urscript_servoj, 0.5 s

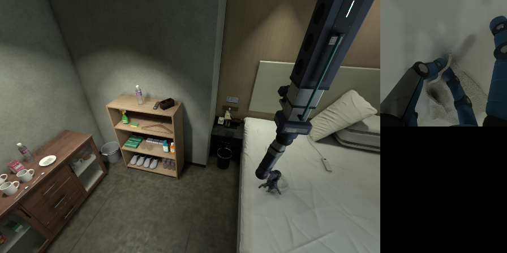R joints 54 -24 91 -1 -66 -41, 73 -98 30, 1 0 -100, 98 -22 1, 0, tips 0 -7 149, 90 0 145, -3 8 148, -101 0 140. Torso joints 474. Base. Camera -1008 505 1529, 79 13 -60, 16 -99 0
servoj([0.9489, -0.4232, 1.5803, -0.0127, -1.1549, -0.7169])
rq_move(255)
set_thumb([0.000, -0.007, 0.149])
set_index([0.090, 0.000, 0.145])
set_middle([-0.003, 0.008, 0.148])
set_ring([-0.101, 0.000, 0.140])
set_torso([0.474])
set_base([0.000, 0.000, 0.0000])

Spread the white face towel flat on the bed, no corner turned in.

servoj([0.8364, -0.4259, 1.5817, -0.0115, -1.1548, -0.5882])
set_thumb([0.000, 0.026, 0.125])
set_middle([0.000, -0.033, 0.113])
set_ring([-0.101, 0.000, 0.139])
set_base([0.001, -0.001, 0.0000])
